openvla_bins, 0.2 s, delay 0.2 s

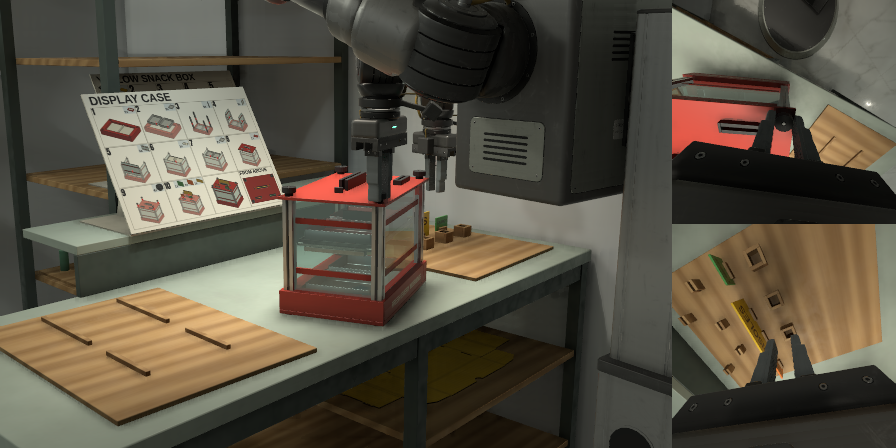R 226 -86 1781, 0 98 22, 62 17 -76, 20. L 70 -51 1267, 0 98 22, -48 19 -85, 24. Base. Camera 454, 0 -98 -22

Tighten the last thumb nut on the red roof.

128 128 128 128 128 128 47 128 128 128 128 129 128 90 128 128 128
